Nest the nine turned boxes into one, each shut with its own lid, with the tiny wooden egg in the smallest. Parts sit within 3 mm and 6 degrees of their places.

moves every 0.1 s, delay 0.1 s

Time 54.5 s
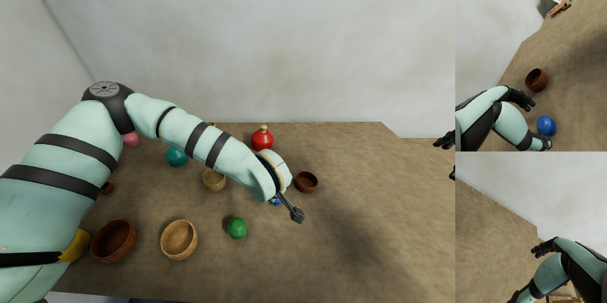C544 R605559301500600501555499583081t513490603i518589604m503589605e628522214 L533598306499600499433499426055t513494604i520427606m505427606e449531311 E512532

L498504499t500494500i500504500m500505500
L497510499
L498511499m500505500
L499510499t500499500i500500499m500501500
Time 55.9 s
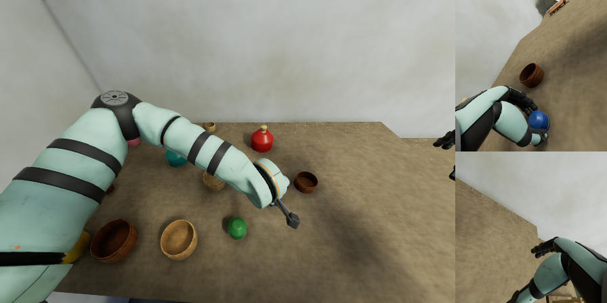C544 R605559301500600501555499583081t513490603i518589604m503589605e628522214 L532604306499600499433499426031t513483605i520439605m505440605e449535312 E512532

Lt500496500i500506500m500505500
Lt500501500i500501500m500502500
Lt500495499i499503499
Lt501489498i499504499m500502499
Lt501485497i499506498m500504498
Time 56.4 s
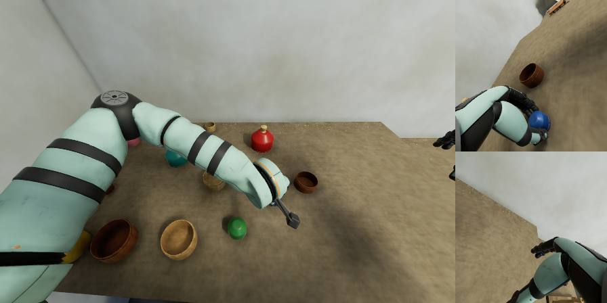C544 R605559301500600501555499583081t513490603i518589604m503589605e628522214 L532604306499600499433499426028t513483605i520443606m505443605e449535312 E512532

Lt501487497
Lt501487497i499508498m500506498
hold
hold
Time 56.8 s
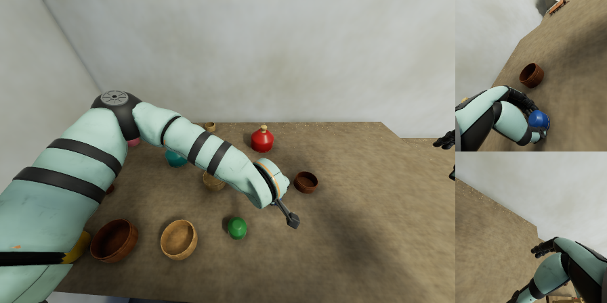C544 R605559301500600501555499583081t513490603i518589604m503589605e628522214 L532604306499600499433499426025t513480604i520443605m505443605e449535312 E512532

L499491499
L499484499
L499482499
L498484499
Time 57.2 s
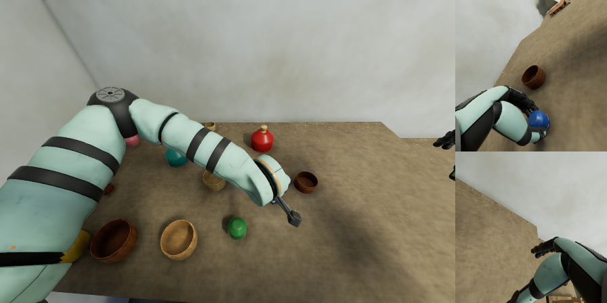C544 R605559300500600501555499583081t513490603i518589604m503589605e628522214 L532600306499600499433499426025t513480604i520443605m505443605e449533311 E512532

L499489499
hold
hold
hold
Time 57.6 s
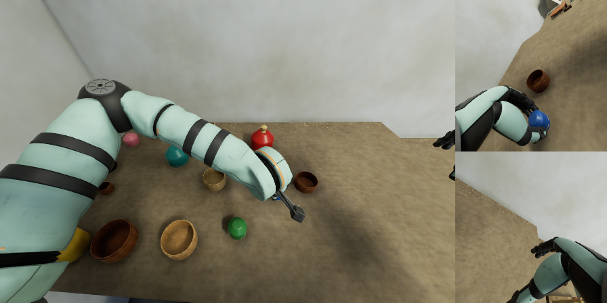C544 R605559301500600501555499583081t513490603i518589604m503589605e628522214 L532596306499600499433499426025t513480605i520443605m505443605e448530311 E512532

L492497503500499500500
L483495508500498500500
L474493514500496500500
L467491520500494500500
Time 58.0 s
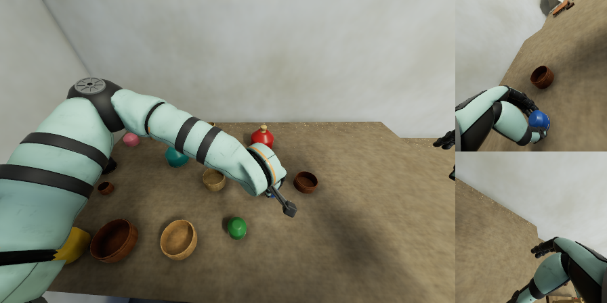C544 R605559301500600501555499583081t513490603i518589604m503589605e628522214 L527595309499600499435499424025t513480605i520443605m505443605e444529311 E512532

L462490525500493500500
L459490527500492500500
L458490527500492500500
L458489526500492501500e462493487
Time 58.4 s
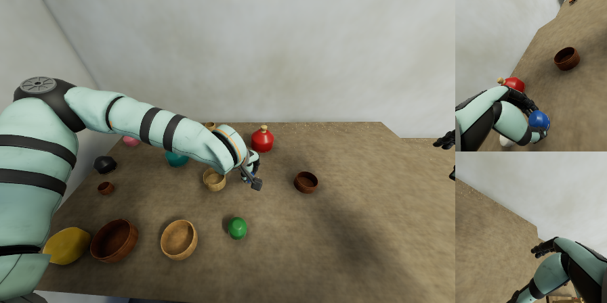C544 R606559300500600501555499583081t513490603i518589604m503589605e628522214 L511591320500600499443499417025t513480605i520443605m505443605e427528308 E512532

L458490527500493501500e466493486
L459490528501493500500e467498485
L458490528501492500500
L457490527500492501500
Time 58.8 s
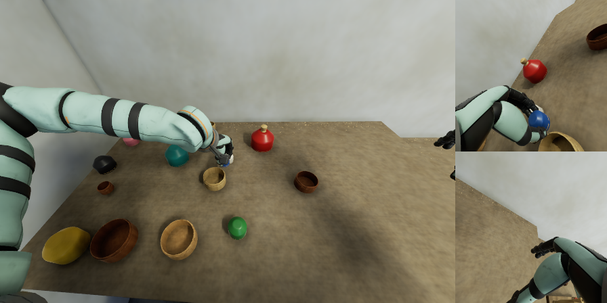C544 R606559300500600502555499583081t513490603i518589604m503589605e628522214 L492587333500600500453500412025t513480605i520443605m505443605e410526302 E512532

L457491526500492501500
L459491527500492500500
L459493528500492500500
L458494527501492500500
